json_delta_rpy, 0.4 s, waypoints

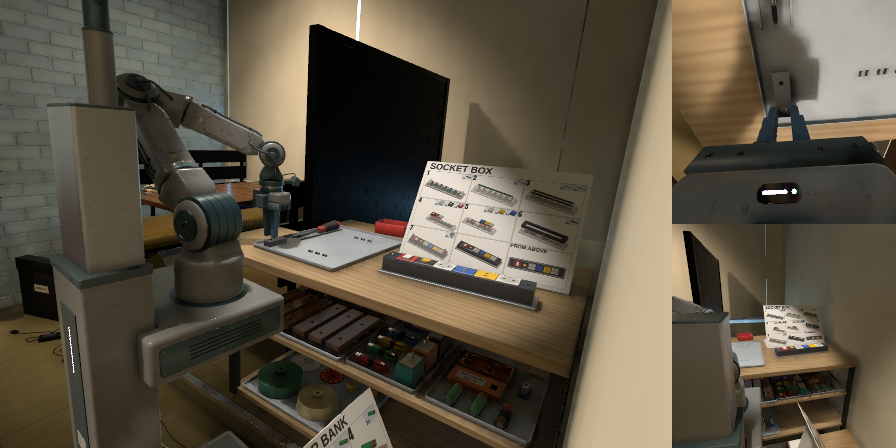R 323 113 43, 0 0 -100, 4 -100 0, 18. Base. Camera -367 -729 323, 74 64 -22, 66 -75 5

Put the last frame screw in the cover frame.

{"arm": {"position": {"x": -1.1, "y": 0.1, "z": -3.8}, "grip": 0.13}}
